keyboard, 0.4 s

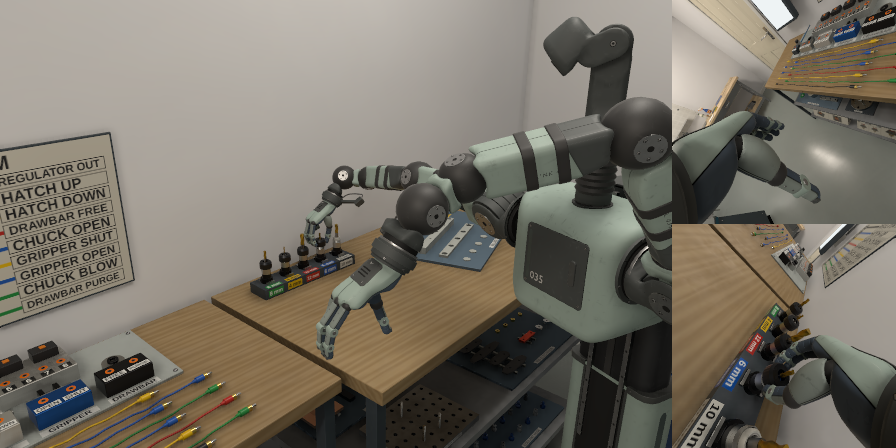R -63 626 1545, 0 100 -1, -85 -1 -53, 28, tips 13 18 105, 20 59 105, 5 59 105, -9 36 48. L 17 424 688, 0 100 0, 91 0 42, 81, tips 13 10 103, 18 -89 104, 3 -89 105, -11 -90 102. Base. Camera 1579, -1 35 94, 100 3 0

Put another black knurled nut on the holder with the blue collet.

R> f3 x15
